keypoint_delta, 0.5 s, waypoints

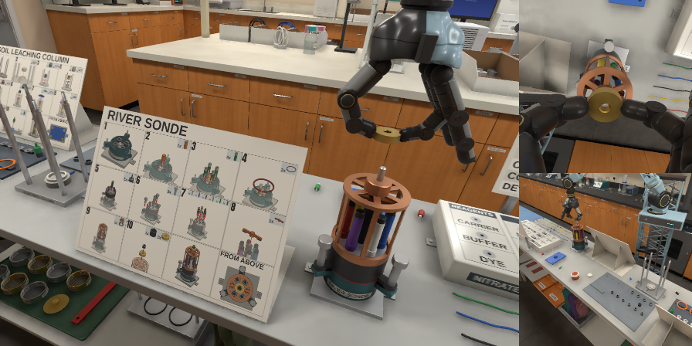R 209 181 433, 0 100 0, 98 0 -19, 34, tips 0 -30 158, 30 108 170, 0 27 159, -30 106 171. Base. Camera 480, 3 51 86, 100 -6 0

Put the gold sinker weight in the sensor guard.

R497517472514500496485500502t500508497i500500500m500487495r500500500 B500500500
